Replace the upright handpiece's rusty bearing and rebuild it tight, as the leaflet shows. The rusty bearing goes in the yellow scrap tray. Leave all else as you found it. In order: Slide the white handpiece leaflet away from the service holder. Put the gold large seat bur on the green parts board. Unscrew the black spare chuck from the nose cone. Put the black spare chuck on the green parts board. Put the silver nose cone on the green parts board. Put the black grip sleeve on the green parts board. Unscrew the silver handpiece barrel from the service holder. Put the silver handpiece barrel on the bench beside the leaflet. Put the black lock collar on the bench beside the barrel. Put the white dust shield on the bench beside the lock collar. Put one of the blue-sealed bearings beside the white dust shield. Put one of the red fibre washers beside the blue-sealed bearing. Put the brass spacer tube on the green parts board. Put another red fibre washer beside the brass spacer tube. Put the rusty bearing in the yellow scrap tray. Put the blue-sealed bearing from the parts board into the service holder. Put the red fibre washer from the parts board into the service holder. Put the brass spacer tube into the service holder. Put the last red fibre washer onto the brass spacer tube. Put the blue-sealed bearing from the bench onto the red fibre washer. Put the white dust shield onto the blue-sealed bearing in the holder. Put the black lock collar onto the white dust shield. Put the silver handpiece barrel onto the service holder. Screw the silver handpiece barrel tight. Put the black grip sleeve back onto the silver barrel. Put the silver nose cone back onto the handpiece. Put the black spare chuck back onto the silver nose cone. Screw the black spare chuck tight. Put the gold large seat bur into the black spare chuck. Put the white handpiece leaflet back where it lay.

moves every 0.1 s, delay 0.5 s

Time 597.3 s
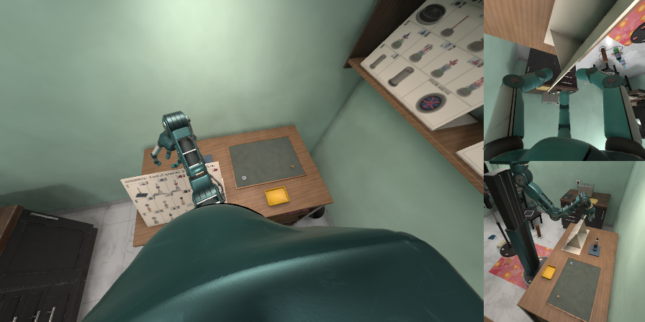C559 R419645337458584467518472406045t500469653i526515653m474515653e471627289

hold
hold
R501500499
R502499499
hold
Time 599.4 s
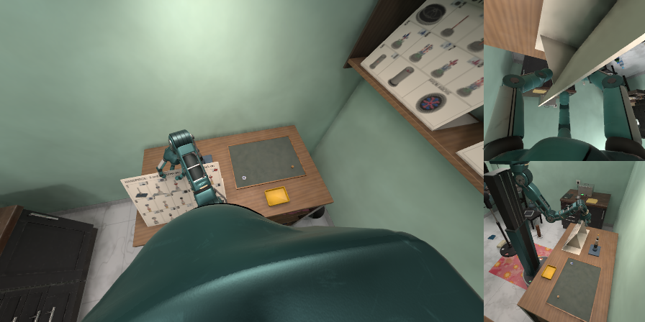C559 R420658330459584465519470406045t500469653i526515653m474515653e475633280

Rt500506499i494497499m505497499
Rt500506499i494496499m505497499
Rt500506500i494496499m505497500
Ri495497499
Rt500505500i495497499m504498500
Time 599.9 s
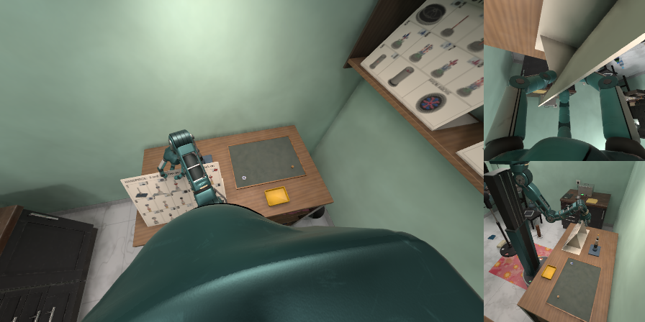C559 R420658330459584465519470406029t500478653i521512653m480511653e475633280

Rt500505500i495497500m505497500
Rt500505500m505497500
Rt500501500i495497500m505497500
Rt500500499i494496499m501499499
Ri493496499
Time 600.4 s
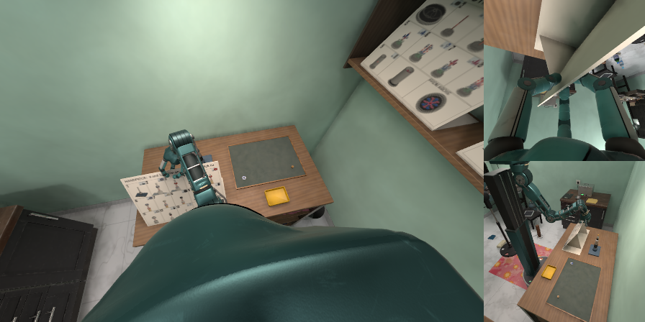C559 R420658330459584465519470406013t500487653i514508653m487508653e475633280

Ri493496498
Rt500508497i490494494m509495496
Rt500520489i477486482m523487485
Rt500530480i466481468m532481471
R500499498t500532477i465480465m532481468
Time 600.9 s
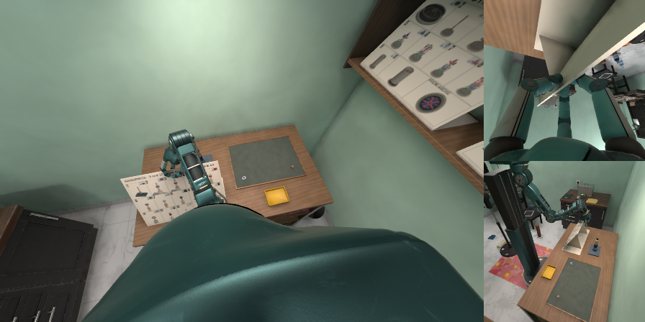C559 R420658330459584465519470406006t500487653i510506654m491505652e475633280

R502495491t500532478i466480466
R504490483
R505485475
R506482471t500531478i467481467m532482469
R506482469
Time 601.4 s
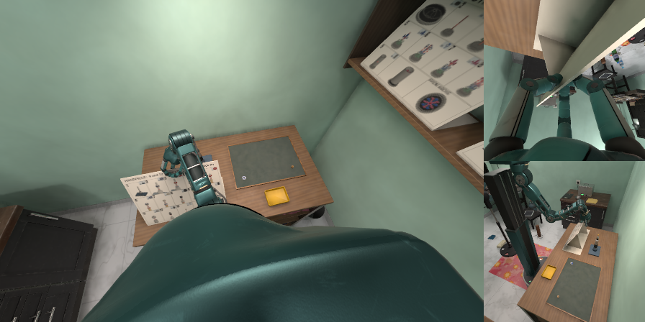C559 R420658330459584465519470407000t500488653i506504652m496502650e475633280

R504483469
R495485471t500530479
R485489475
R472494479
R463497481
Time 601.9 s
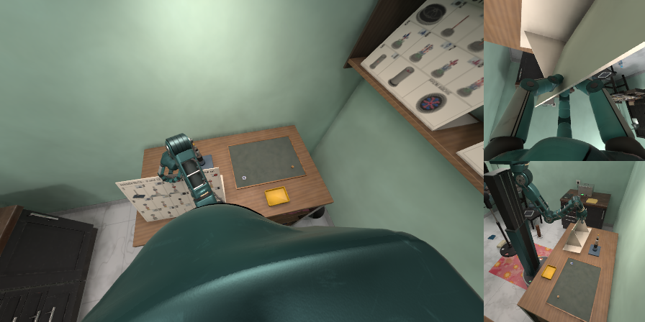C559 R423651318458584466518471406000t500490652i506503651m496503650e476636274

R458499482
R458499483
R459499484
R463499485
R472502488
